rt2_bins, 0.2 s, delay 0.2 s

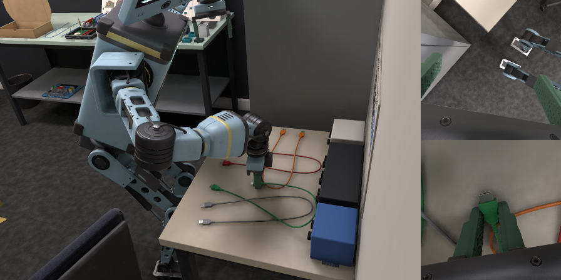R 456 -370 12, 0 0 -100, 16 99 0, 19. L 309 95 323, 9 -31 -95, -97 -26 0, 110. Base. Camera 483 -1288 819, -14 81 -56, 99 9 -11

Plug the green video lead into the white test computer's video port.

0 130 130 137 128 128 126 255 128 128 128 128 128 128 0 128 128 128
